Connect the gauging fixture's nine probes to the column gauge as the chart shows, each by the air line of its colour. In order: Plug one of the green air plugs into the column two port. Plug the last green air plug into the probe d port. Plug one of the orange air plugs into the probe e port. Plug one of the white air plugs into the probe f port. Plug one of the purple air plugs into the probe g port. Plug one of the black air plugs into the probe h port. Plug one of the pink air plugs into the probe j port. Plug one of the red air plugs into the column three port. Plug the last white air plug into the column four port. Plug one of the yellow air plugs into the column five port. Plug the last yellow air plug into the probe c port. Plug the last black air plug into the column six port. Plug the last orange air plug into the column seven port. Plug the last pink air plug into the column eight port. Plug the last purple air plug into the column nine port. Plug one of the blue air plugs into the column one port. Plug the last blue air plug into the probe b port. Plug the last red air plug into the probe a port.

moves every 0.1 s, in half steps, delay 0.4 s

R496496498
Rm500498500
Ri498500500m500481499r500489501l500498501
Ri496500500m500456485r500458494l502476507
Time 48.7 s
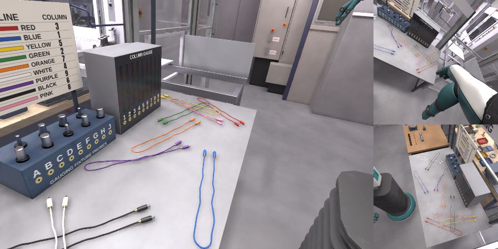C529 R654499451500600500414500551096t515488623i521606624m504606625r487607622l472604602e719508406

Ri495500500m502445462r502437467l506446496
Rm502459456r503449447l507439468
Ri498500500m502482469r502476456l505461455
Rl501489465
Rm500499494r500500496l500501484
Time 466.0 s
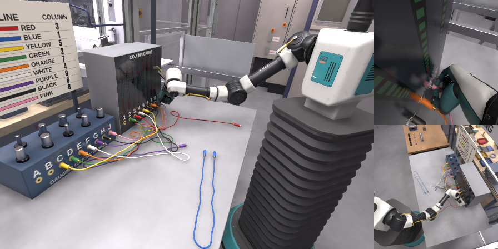C529 R470617510449585492524524594000t516536606i518558609m507545564r490543557l479542552e568584488

R483486495
R493490495
R502492494
R502494494
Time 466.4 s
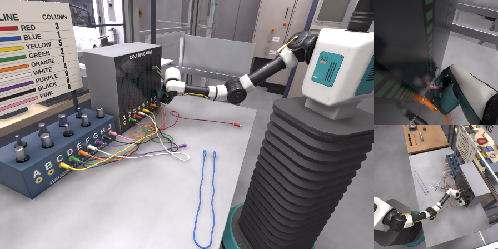C529 R469617510449586492525524594000t515537605i518558609m507545563r490543556l478542551e567583487

R502494494
hold
hold
R502494494t503513492i503484490
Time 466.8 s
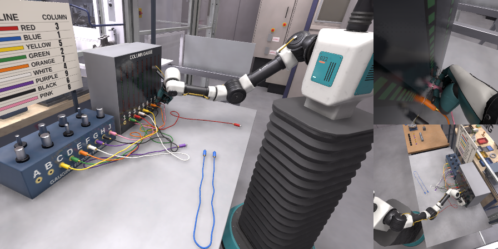C529 R468617510448585492524524594000t515537605i518558609m507545563r490543556l478541551e567583487

R503494493t501505498i501494497
R505494493t500499500i500501500
R505494493t499497500i499503500
R509496495t499494500i499505499
R510498496t500493502i499505499m500499505r500499502l500500503
Rt501496501i499504498m500499506r500498506l500499503
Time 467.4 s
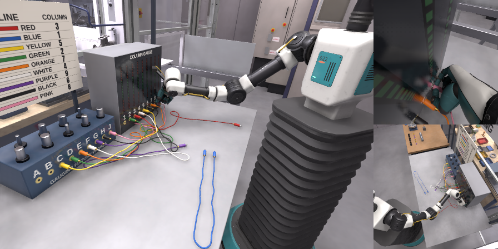C529 R468617510448585492524524594000t516536606i518559609m507545563r490543556l478541551e567583487

Rt502499500i500501499m500500506r500499504l501498506
Rm500500506r500499503l500499504
Rt501500500i500499500m500500505r500500502l500500503
Ri500499500m500499504l500500502
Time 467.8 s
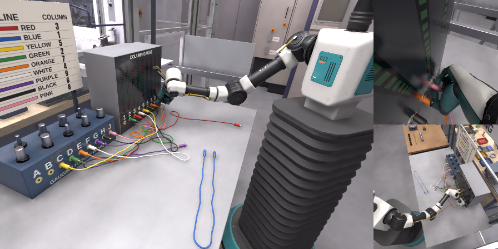C529 R470617509448585492524524594009t516530607i517565609m507544565r490542557l478541552e568584488

Rr500500502
Rr500500502
R504496500r500500502l501500501
R507498499r500500502
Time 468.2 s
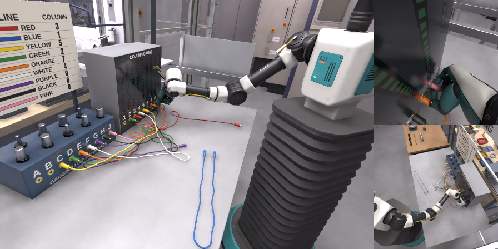C529 R470617509448585491524524594009t517530606i517565608m507544573r490541562l478540557e569584488

R510500497
Rl500499501
R507498499r500499501
hold
hold
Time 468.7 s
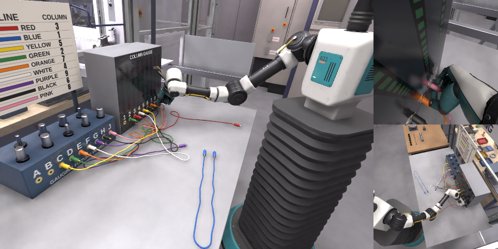C529 R470617509448585492524524594009t517530607i518564608m507543574r490541565l479540559e569584488

hold
R501496498t500505500i501495500
hold
Ri500495500
R504496500t500498500i500495500
Ri500499500
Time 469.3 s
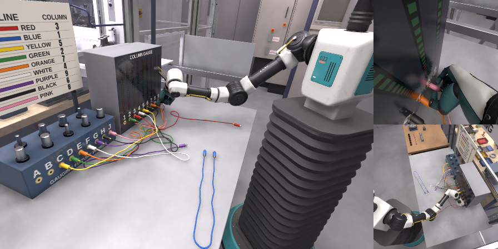C529 R471618509448585492524524594009t517530607i518564608m507543574r490540566l479539560e570585488

Rt501505496i501494496m500500499r500501499l500501499
Rt502513493i503488492m500500497r500500497l501500497
Rt502518490i503484489
R502494496500500500500t501515492m500500497r500500497l501501497
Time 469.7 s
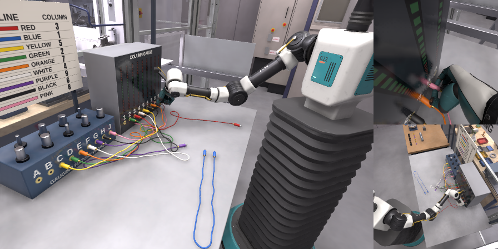C529 R471618509448585492524524594003t517533607i518559608m507543574r490540566l479539560e570585488

Rt501517491i501482488m500500497r500500497l501501497
R498492495m500500497r500500497
R495492496m500500497r500500497l500500498
R493490497m500500497r500500497l500500498
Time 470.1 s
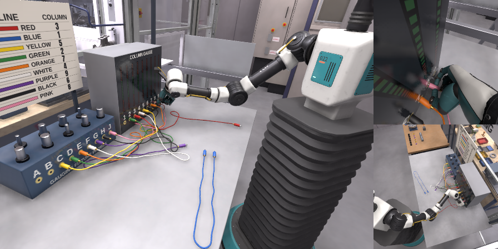C529 R471618510448585492524524594001t519535605i522558608m507543571r490540564l479539557e570585488

R489490495
R486490497m500500497r500501498l500501498
hold
R489490495
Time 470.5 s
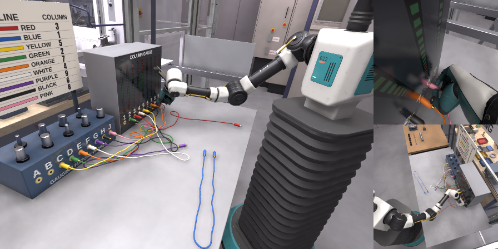C529 R471618510449585492524524594000t517536605i518558608m507543568r490540560l479540554e569585488

R489488495m500501499r499501499l500501499
R489490495
R491492496
R497494497m500501499r500501499
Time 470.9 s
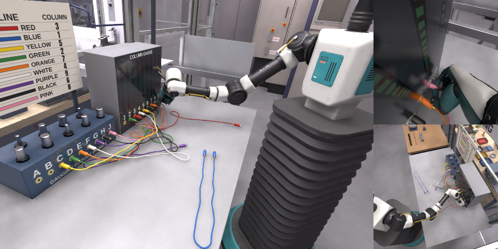C529 R470617510449586492525524594000t517536605i518558608m507543564r490541558l479541552e568584487

R503496497
hold
R504496495
hold
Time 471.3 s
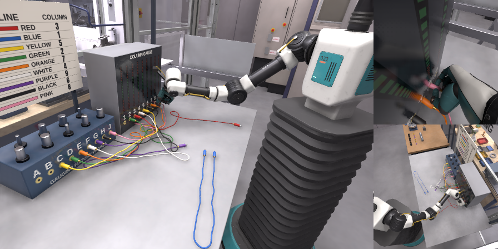C529 R470617510449586492525524594000t517536605i518558608m507544563r490542557l478542551e568583487

hold
R502496496t502510495i503487493
Rt500503499i500497499
R502492496t500498500i500501500
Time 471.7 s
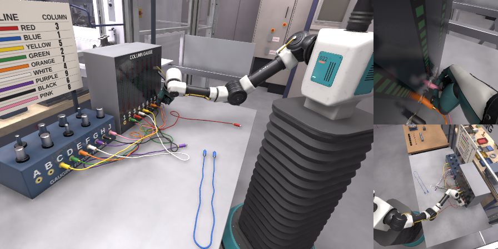C529 R470617510448585492524524594001t517536605i518558608m507545563r490542556l478542551e569584488

R503488497t500496500i500504500
R507482499t499494500i499506499m500500501r500500501l500500501
R511474500t500495501i499506499m500499505r500500503l501498503
R508452501i499504500m500499506r500499503l501498505
R504432502i500501500m500500506r500498507l500499504
R497428501m500500506r500499505l500499502
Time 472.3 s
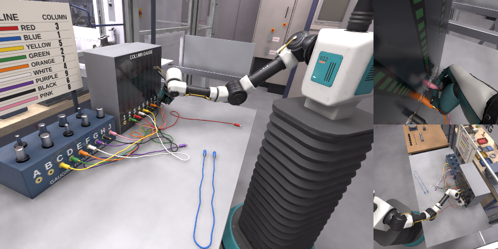C529 R470617509448585491524524594003t517534605i518560608m507545562r490542556l478542551e569584488

R496442498m500500505l500500502
R497464497m500499504r500500502
R501482498r500500502l500500502
Rr500500502
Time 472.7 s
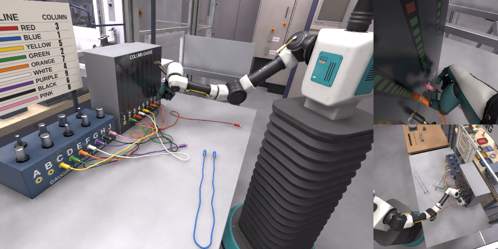C529 R471609510448585492524524594010t517530606i517566608m507544568r490541560l479540555e568584489

Rl500500502
hold
R505490498500496500500l501500501
R510478497498490499500
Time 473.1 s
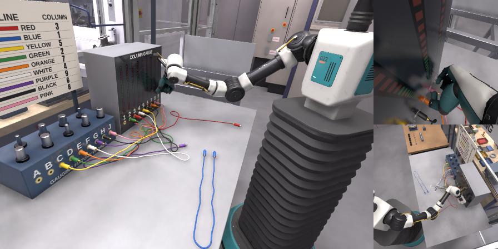C529 R470602509448585492524524594010t517529606i518565608m507543574r490540565l478540558e566581489

R512474496495480496500
R516478498493470495500
R516488498492462494500
R518492499490458492500
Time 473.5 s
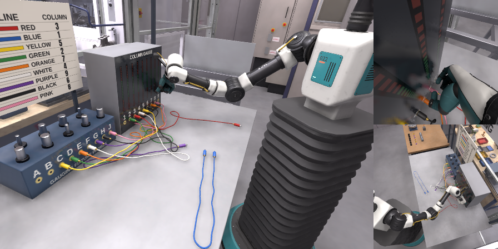C529 R470601509449585491522524595010t517529606i518565608m507543574r490541566l479539559e566581489

R519494497490458492500
R521496496492458492500
R522498494492458492500
R524498495493460491500
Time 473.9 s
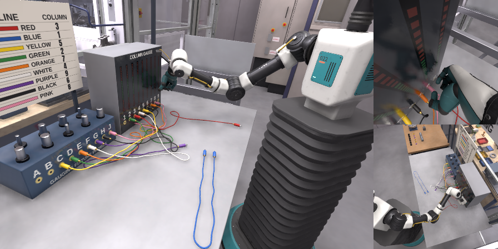C529 R473598508455586476503528596010t517529606i518565608m507543574r490541566l479539559e568582496

R524498495494460489500
R526500494494458489500
R526500494496458490500
R526502494496458490500
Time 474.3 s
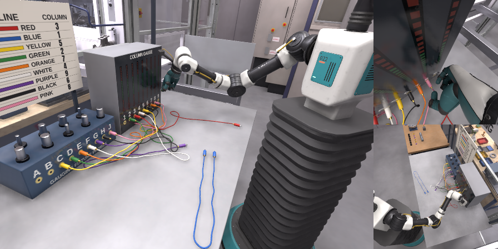C529 R477598507469587461478534592010t517529606i518565608m507543574r490541566l479539559e572581507

R526502495496460490500
R526502495496460490500
R526502494497458490500
R525502493497458490500
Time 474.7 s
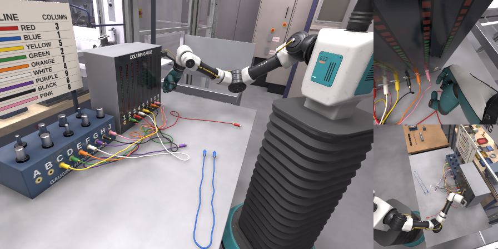C529 R483599506488587452456539581010t517529606i518565608m507543574r490541566l479539559e575578516

R522502494500458489500
R522502494500458489500
R520502493500460489500
R520502493502460490500
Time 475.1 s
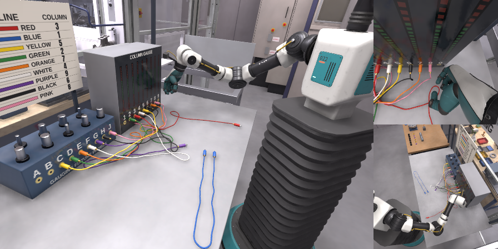C529 R488600505508586449439544565010t517529606i518565608m507543574r490541566l479539559e577575522

R519500495502460490500
R518500494503458488500
R519500495504462491500
R521502491503470493500
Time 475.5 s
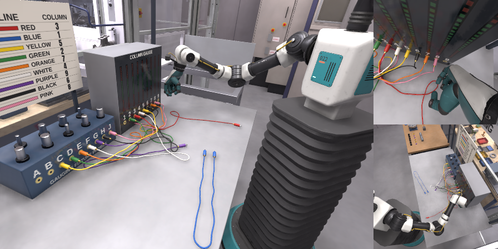C529 R493601504528585454426549546010t517529606i518565608m507543574r490541566l479539559e576573523

R520500493502480496500
R512498496
R506496500
hold
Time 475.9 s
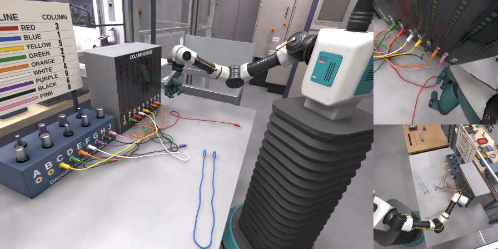C529 R497602504544583466420554527010t517529606i518565608m507543574r490541566l479539559e572573519

hold
B500500501
B502501508
B507503522
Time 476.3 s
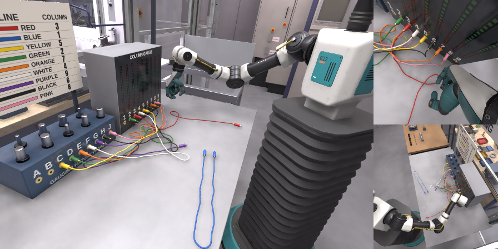C529 R499603503548582469419555522010t517529606i518565608m507543574r490541566l479539559e573574519

B512505538
B516506551
B519508562
B521509569
B521509572
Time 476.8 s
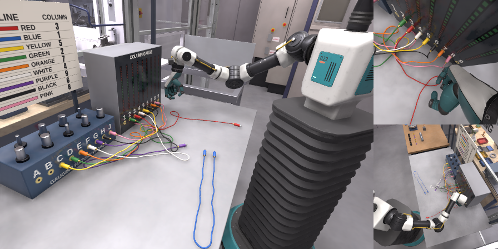C529 R496602499548582470419555519010t517529606i518565608m507543574r490541566l479539559e570574516

B521509571
B520509567
B517508558
B513506546
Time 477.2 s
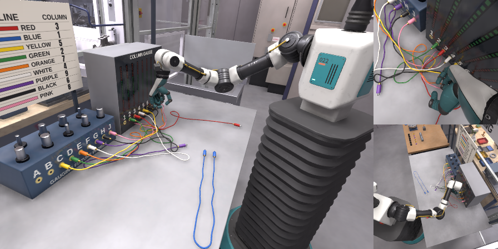C529 R482603465553582479417555505010t517529606i518565608m507543574r490541566l479539559e551574496

B509503531
R505496504500500500500 B504501515
hold
hold
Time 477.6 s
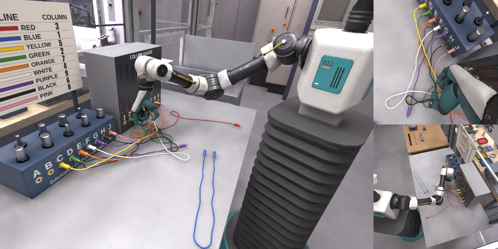C529 R473603426556582490417555489010t517529606i518565608m507543574r490541566l479539559e536574469

hold
hold
R507494499498492504500
R512492503498482506500
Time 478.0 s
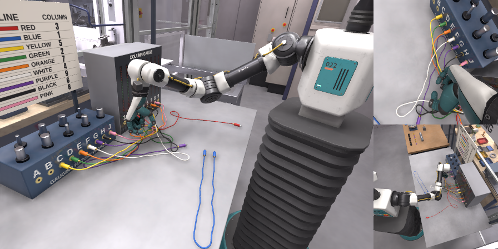C529 R472603414557582493418555484010t517529606i518565608m507543574r490541566l479539559e532574462

R515492506494472508500
R515496506491466511500
R515498506488462513500
R517500505489460511500
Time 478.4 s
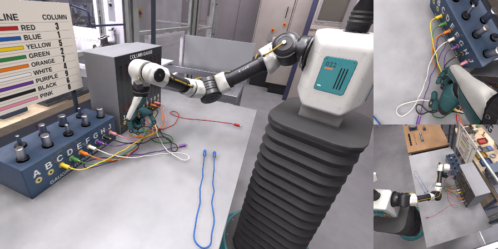C529 R473603415556582494418555483010t517529606i518565608m507543574r490541566l479539559e532574462

R520500504489460511500
R522502505487462510500
R522502505486462507500
R523504507487462505500
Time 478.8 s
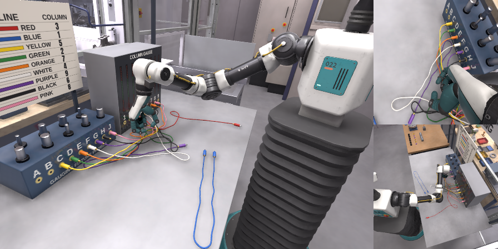C529 R475602416551586501420547463010t517529606i518565608m507543574r490541566l479539559e533572469

R523504507487462505500
R526506506485460505500
R526506506483460504500
R526506506483462504500
